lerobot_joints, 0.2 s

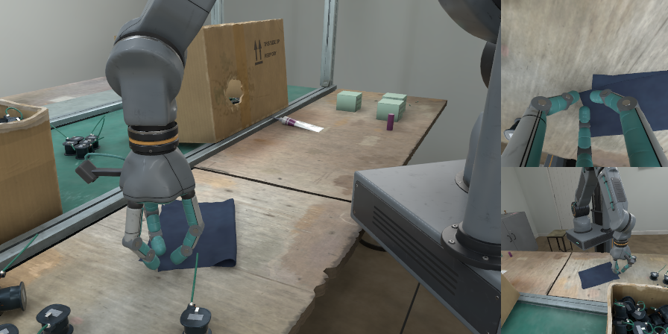R joints -80 44 104 -9 36 121, 142 489 783, 0 0 -100, 64 -77 0, 20, tips 0 -18 147, 16 9 146, -16 9 147. Torso joints 466. Camera -405 523 1115, 90 -26 -36, -27 -96 0
{"j1.pos": -80.5, "j2.pos": 44.5, "j3.pos": 104.4, "j4.pos": -9.4, "j5.pos": 36.0, "j6.pos": 121.3, "grip.pos": 14, "thumb_x.pos": 0.0, "thumb_y.pos": -17.7, "thumb_z.pos": 146.9, "index_x.pos": 16.0, "index_y.pos": 9.5, "index_z.pos": 146.5, "middle_x.pos": -15.5, "middle_y.pos": 8.9, "middle_z.pos": 146.9, "t1.pos": 465.9}

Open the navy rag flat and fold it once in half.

{"j1.pos": -80.6, "j2.pos": 45.3, "j3.pos": 104.1, "j4.pos": -9.2, "j5.pos": 35.5, "j6.pos": 121.5, "grip.pos": 14, "thumb_x.pos": 0.0, "thumb_y.pos": -17.6, "thumb_z.pos": 146.9, "index_x.pos": 16.1, "index_y.pos": 9.1, "index_z.pos": 146.4, "middle_x.pos": -15.7, "middle_y.pos": 8.9, "middle_z.pos": 146.9, "t1.pos": 465.9}
